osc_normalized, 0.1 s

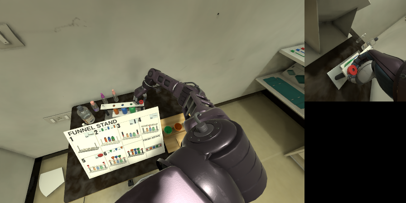R 503 -317 131, 0 0 -100, 35 94 1, 24, tips 13 20 104, 20 57 106, 5 55 105, -8 34 54, -18 33 49. Base. Head -42 52. Camera 107 -54 742, 45 -41 -79, -68 -74 0

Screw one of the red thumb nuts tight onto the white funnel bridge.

[0.001, -0.002, -0.001, -0.002, 0.003, -0.282, 0.84, 0.006, 0.039, -0.013, -0.002, -0.014, -0.002, -0.003, -0.018, -0.007, 0.000, 0.000, -0.010, -0.002, 0.003, -0.011, 0.000, 0.000, 0.000, 0.000, 0.000]
